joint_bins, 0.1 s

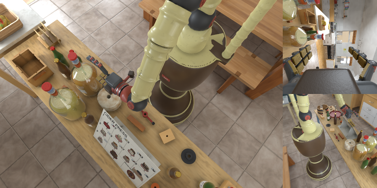R joints -6 7 55 90 -80 84 62, 508 -218 460, 0 -98 -18, 0 -18 98, 132. Torso joints 375. Base. Camera 669 226 1191, -27 -25 -93, -68 74 0

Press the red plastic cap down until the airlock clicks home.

128 128 128 128 128 128 128 254 128 128 128 128
